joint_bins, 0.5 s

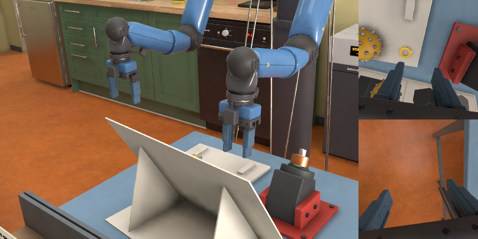R joints 6 20 93 0 -113 -6, 543 -261 929, 0 0 -100, 0 100 0, 94. L joints 2 26 80 0 -99 -2, 615 231 909, 12 0 -99, 0 100 0, 49. Torso joints 725. Camera 1465 814 1449, -68 -62 -40, -65 76 -6

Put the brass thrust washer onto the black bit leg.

128 128 128 128 128 128 255 117 154 49 126 159 138 132 128
